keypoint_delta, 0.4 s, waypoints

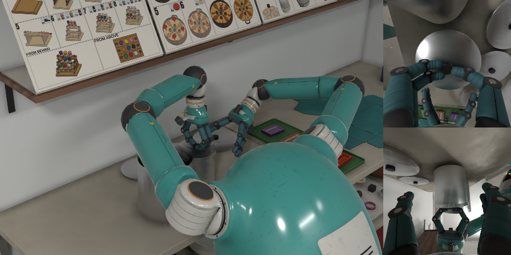R 111 1004 1779, -61 57 -55, 68 1 -74, 126, tips 0 -75 145, 12 74 147, -12 74 147. L 30 973 1693, 5 100 -5, -67 7 74, 11, tips 0 15 130, 12 -15 132, -12 -11 132. Base. Camera 1110, 1 47 88, 100 -1 0

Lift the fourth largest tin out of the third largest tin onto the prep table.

R500500500t500500500i500500500m500500500 L500505500508499492493500508t500484488i500516489m500515489 B500500500
